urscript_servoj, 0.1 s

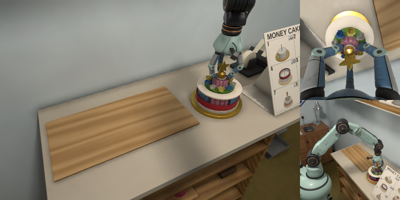R joints 42 34 89 7 50 -61, 397 -373 138, 1 0 -100, 97 25 0, 41, tips 0 -29 147, 25 14 146, -25 14 147. Torso joints 274. Base. Camera 70 250 552, 59 -50 -63, -66 -75 -3
servoj([0.7383, 0.6003, 1.5550, 0.1222, 0.8791, -1.0669])
rq_move(181)
set_thumb([0.000, -0.029, 0.147])
set_index([0.025, 0.014, 0.146])
set_middle([-0.025, 0.014, 0.147])
set_torso([0.274])
set_base([0.000, 0.000, 0.0000])

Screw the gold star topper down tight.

servoj([0.7392, 0.5997, 1.5560, 0.1228, 0.8774, -1.5684])
set_thumb([0.000, -0.029, 0.146])
